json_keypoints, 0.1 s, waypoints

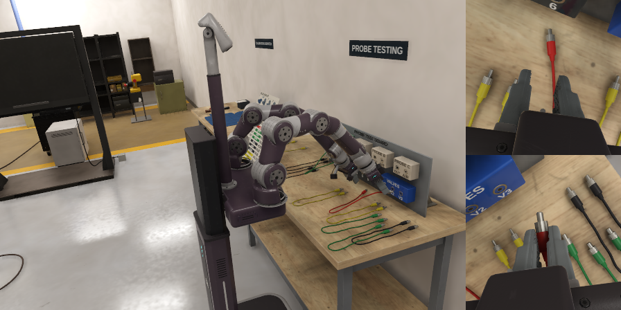R 594 -177 136, 51 -22 -83, -39 -92 0, 13. L 590 42 98, 53 11 -84, 20 -98 0, 28. Base. Camera -354 -1275 867, 24 90 -35, 95 -29 -10
{"right": {"points": [532.6, -150.3, 236.2, 600.1, -161.5, 136.2, 587.0, -191.9, 136.2]}, "left": {"points": [526.4, 28.6, 198.2, 595.1, 18.2, 97.4, 585.6, 65.4, 97.6]}, "base": [0.0, 0.0, 0.000]}

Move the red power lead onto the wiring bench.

{"right": {"points": [532.0, -151.3, 235.3, 596.9, -168.3, 135.3, 589.0, -186.9, 135.3]}, "left": {"points": [525.6, 27.1, 198.8, 594.3, 16.8, 98.0, 584.8, 63.9, 98.2]}, "base": [0.0, -0.7, 0.000]}
